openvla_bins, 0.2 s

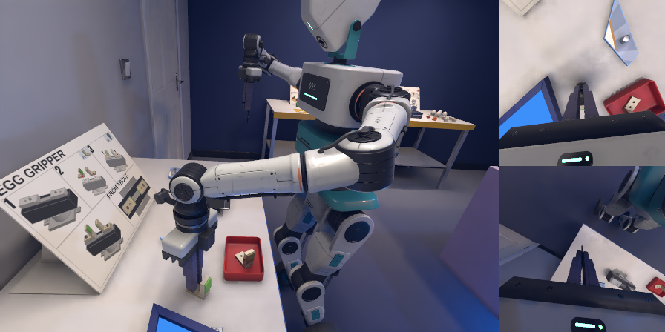R -11 -260 1079, -8 90 43, 44 42 -79, 4. L -127 263 558, -8 90 43, 39 -37 84, 9. Base. Camera 517, 8 -90 -43

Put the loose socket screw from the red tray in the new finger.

128 128 128 128 128 128 0 127 130 129 128 128 128 0 128 128 128
